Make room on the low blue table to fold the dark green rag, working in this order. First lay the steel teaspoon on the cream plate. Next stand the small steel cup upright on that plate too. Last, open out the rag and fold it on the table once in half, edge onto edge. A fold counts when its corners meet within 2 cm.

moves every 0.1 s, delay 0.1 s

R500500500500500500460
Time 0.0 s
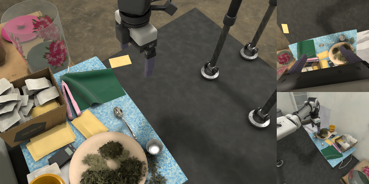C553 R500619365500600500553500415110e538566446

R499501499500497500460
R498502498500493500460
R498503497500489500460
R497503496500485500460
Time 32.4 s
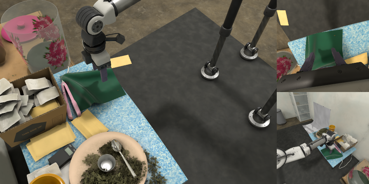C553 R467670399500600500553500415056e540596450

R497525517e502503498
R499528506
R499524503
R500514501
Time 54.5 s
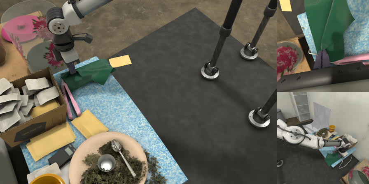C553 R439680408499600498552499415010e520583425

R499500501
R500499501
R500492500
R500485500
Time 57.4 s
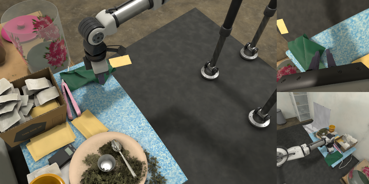C553 R468679396499600503533503406022e543602441

hold
hold
hold
hold
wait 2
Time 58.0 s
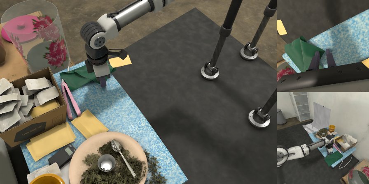C553 R468681395499600502534503406022e543602441

hold
R500501500
R500502499
R500503499
R500504499
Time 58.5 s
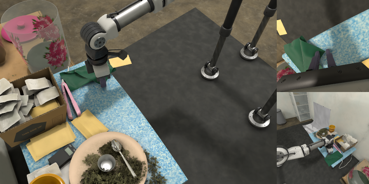C553 R468682395499600502534503406022e543602440

R500504500
R500503500500500500478
hold
hold
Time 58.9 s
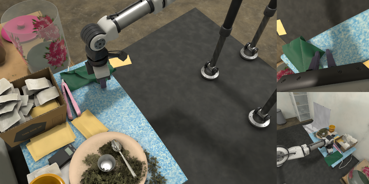C553 R468683395499600502533503406022e543602440

hold
hold
R500502499
R500503500
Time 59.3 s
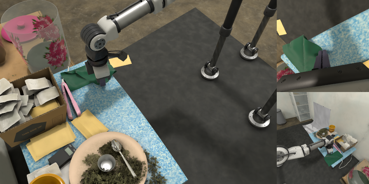C553 R468683395499600503533503406001e543602440

R501503500
hold
hold
hold
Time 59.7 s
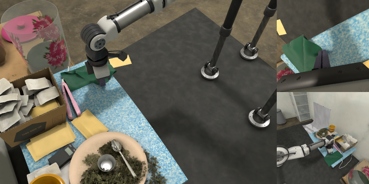C553 R468683395499600502533503406001e543602440

hold
hold
hold
hold
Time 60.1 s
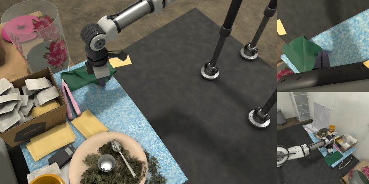C553 R468683395499600502533503406001e543602440

hold
hold
hold
hold
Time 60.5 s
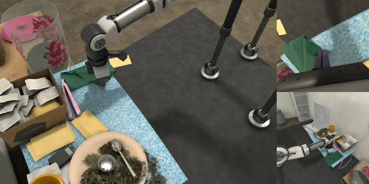C553 R468683395499600502534503406001e543602440

hold
hold
hold
hold
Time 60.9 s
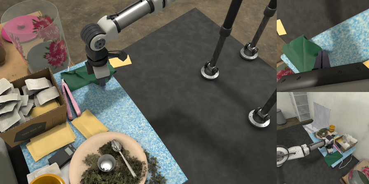C553 R468683395499600502534503406001e543602440

hold
hold
hold
hold
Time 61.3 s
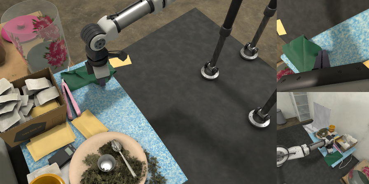C553 R468683395499600502533503406001e543602440

hold
hold
hold
hold
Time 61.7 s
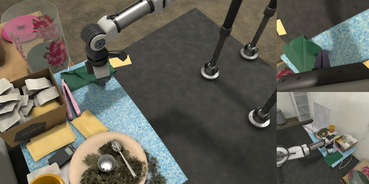C553 R468683395499600502533503406001e543602440

hold
R500491503500504500500
R499480506500508499500
R496472511500511500500
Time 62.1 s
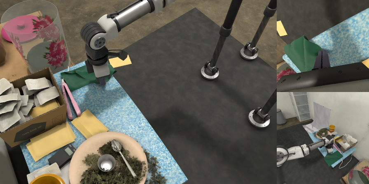C553 R468679396500600503528503404001e544602441

R495471516500513500500
R495477524499513500500
R493484531499512500500
R493492534500512500500e503496513
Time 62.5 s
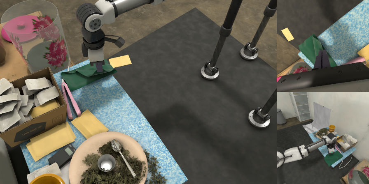C553 R466669406500600502511502401001e546602446

R494498535500513499500
R498506535499513500500
R501514533499514500500
R502519527500515500500
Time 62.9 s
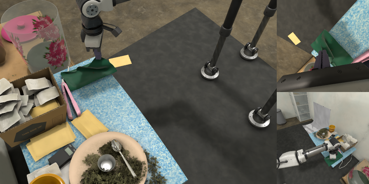C553 R465671420500600501491501400001e549602450

R501520521500516500500
R501517515500515500500
R501515509500512500500
R500514506500507500500
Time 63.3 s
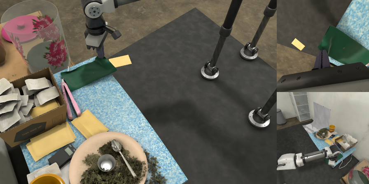C553 R465679427501600501471501404001e551604448

R501515504500503500519
R501510502
hold
hold
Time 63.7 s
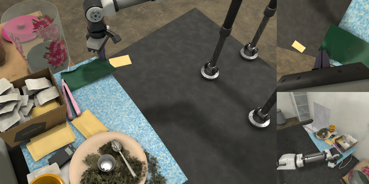C553 R465683428501600501469501405012e551604448

R500500500
hold
R500498500
R499490500e501498506
R499480499500500500540e501497508
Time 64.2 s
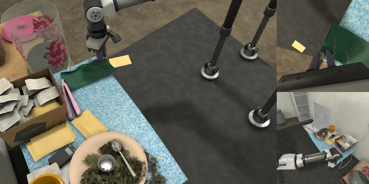C553 R465682428501600501468501405020e551604448

R495473496500500500540
R490470491500500500540
R486467485500499500540
R484467483500500500540
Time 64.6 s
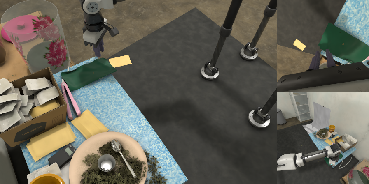C553 R462671425501600501469501405029e548601450

R485472485500500500534
R489481489
R494490495
hold
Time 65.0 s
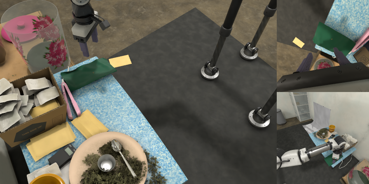C553 R457660420500600501469501405070e542598449

R500500500
hold
hold
hold
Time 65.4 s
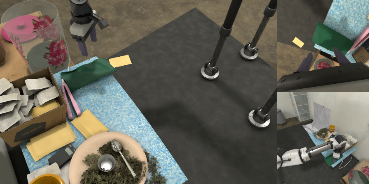C553 R457660420500600501469501405070e542598449

hold
hold
hold
hold
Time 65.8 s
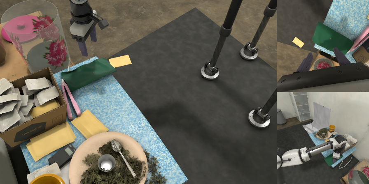C553 R457660420500600501469501405070e542598449

done
